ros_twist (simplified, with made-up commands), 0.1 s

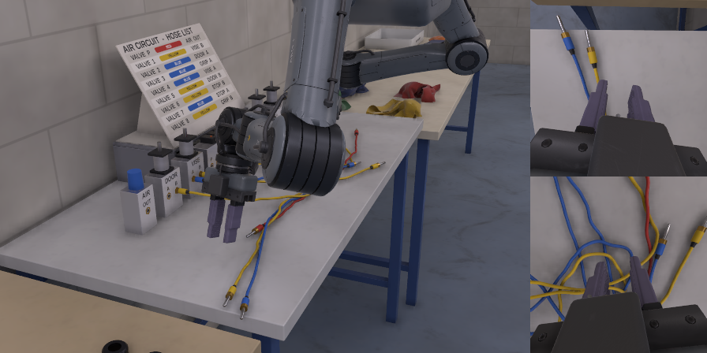R 262 -389 98, 4 -34 -94, -100 -10 0, 30. L 251 248 99, 6 33 -94, 98 -18 0, 29. Base. Camera -253 1106 625, 40 -83 -38, -91 -42 -3

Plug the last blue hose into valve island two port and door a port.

right_twist: {linear: {x: -0.102, y: -0.015, z: -0.044}, angular: {x: 0.01, y: 0.00, z: -0.76}}
right_gripper: {position: 0.030}
left_twist: {linear: {x: -0.108, y: 0.116, z: -0.039}, angular: {x: 0.01, y: -0.03, z: 0.71}}
left_gripper: {position: 0.029}
cmd_vel: {linear: {x: 0.000, y: 0.000}, angular: {z: 0.00}}
